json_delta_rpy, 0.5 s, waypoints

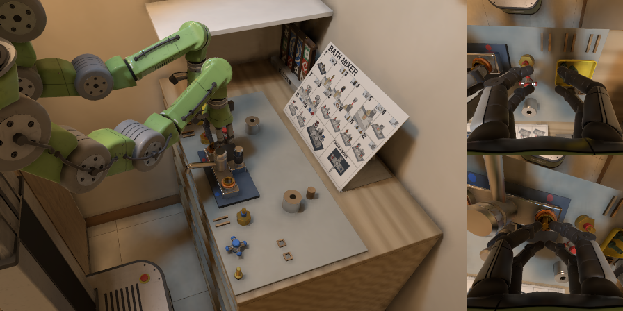R 507 131 89, 0 0 -100, -26 97 0, 11, tips 19 -12 147, 18 14 147, -18 7 146, -18 -9 146. L 487 275 125, 0 0 -100, 0 100 0, 37, tips 19 26 147, 18 -26 146, -18 -26 147, -18 26 147. Base. Camera 280 -682 896, 22 66 -72, 95 -32 0

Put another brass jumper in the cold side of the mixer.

{"right": {"position": {"x": 0.3, "y": -3.0, "z": 26.7}, "rotation": {"roll": 0.0, "pitch": -0.1, "yaw": 0.0}, "grip": 0.20, "thumb": {"thumb_x": 0.0, "thumb_y": -8.4, "thumb_z": -1.0}, "index": {"index_x": 0.0, "index_y": 6.5, "index_z": -0.5}, "middle": {"middle_x": 0.0, "middle_y": 12.3, "middle_z": 0.0}, "ring": {"ring_x": 0.0, "ring_y": -10.3, "ring_z": 0.0}}, "left": {"position": {"x": -0.6, "y": -6.2, "z": -3.2}, "grip": 0.30, "thumb": {"thumb_x": 0.0, "thumb_y": 0.0, "thumb_z": -0.4}, "index": {"index_x": 0.0, "index_y": -0.1, "index_z": 0.0}, "middle": {"middle_x": 0.0, "middle_y": -0.1, "middle_z": -0.1}, "ring": {"ring_x": 0.0, "ring_y": 0.6, "ring_z": -0.3}}, "base": {"forward": 0.0, "left": 0.1, "turn_left": 0.0}}
